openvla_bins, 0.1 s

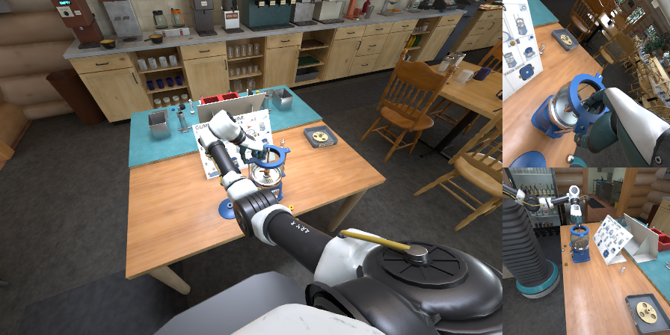R 5 -34 785, 1 73 68, 93 -26 26, 44, tips 15 17 124, 24 76 125, 7 75 125, -10 43 56, -22 42 51. Base. Head -25 48. Camera 839, 0 -67 -75

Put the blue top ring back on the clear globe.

128 129 129 128 128 128 77 128 128 128 128 128 128 128 128 128 128 128 128 128 128 128 128 128 128 128 128
